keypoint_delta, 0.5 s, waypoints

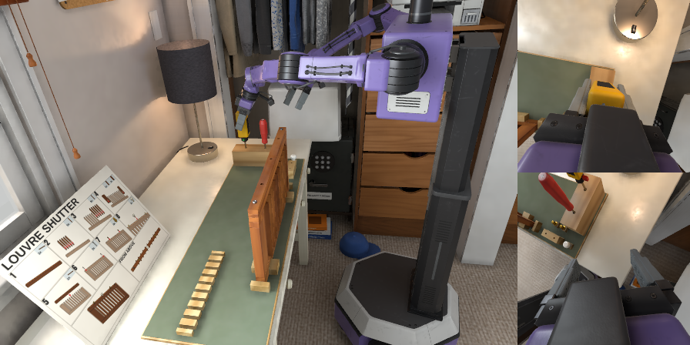R 104 546 1511, -50 81 -32, -43 10 90, 94. L -121 558 1358, -37 93 7, 20 0 98, 46. Base. Camera 746, -4 50 86, 100 9 0

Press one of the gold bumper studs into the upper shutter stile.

R504498498499500500499499500 L504503498500498517494499486 B500500500
